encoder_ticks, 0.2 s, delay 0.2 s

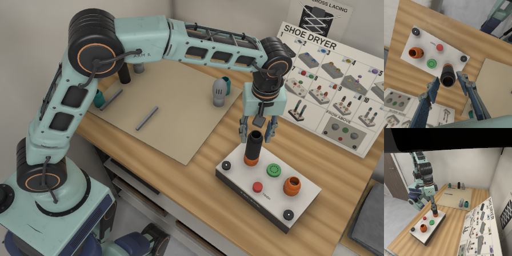R joints 41 30 -6 84 4 67 -78, 413 -385 990, 0 0 -100, -51 86 0, 53. Torso joints 305. Base. Camera -115 -528 1746, 49 33 -81, 52 -86 -4
2513,2385,1977,2999,2089,2809,1159,53,305,0,0,2048

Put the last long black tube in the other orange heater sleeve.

2478,2322,1981,2998,2079,2872,1202,58,305,0,0,2048
